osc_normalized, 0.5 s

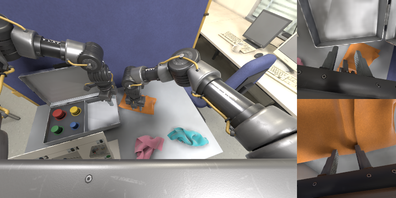R 481 75 21, 0 0 -100, -19 -98 0, 40. L 473 206 131, 0 1 -100, 100 -5 0, 40. Base. Head 0 56. Camera 121 0 670, 56 0 -83, 0 -100 0

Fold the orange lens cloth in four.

[0.000, -0.004, -0.033, 0.000, 0.000, 0.000, 0.27, 0.000, 0.000, 0.000, 0.000, 0.000, 0.000, 0.27, 0.000, 0.000, 0.000, 0.000, 0.000]
